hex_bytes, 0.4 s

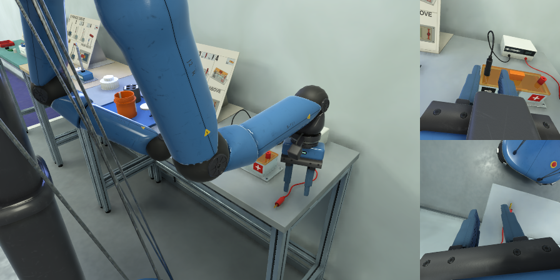R 206 522 610, -7 98 -17, -95 -1 32, 38. L 8 499 859, 69 21 70, 71 0 -70, 34. Base. Camera 619, -1 52 85, 100 3 0

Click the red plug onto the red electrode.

6668EA86476D83DB9C974800800800800800800A36800800800
